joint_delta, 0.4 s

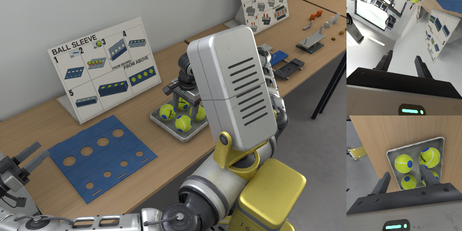R joints 97 56 -81 124 -78 100 -17, 350 -202 107, 0 0 -100, 100 -6 0, 78. L joints 89 48 -120 46 31 103 91, 520 275 170, -5 -97 23, 93 -12 -34, 60. Torso joints 282. Base. Camera -110 495 899, 42 -57 -70, -77 -64 6

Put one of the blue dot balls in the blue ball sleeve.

R448514475522439455498496 B500500500
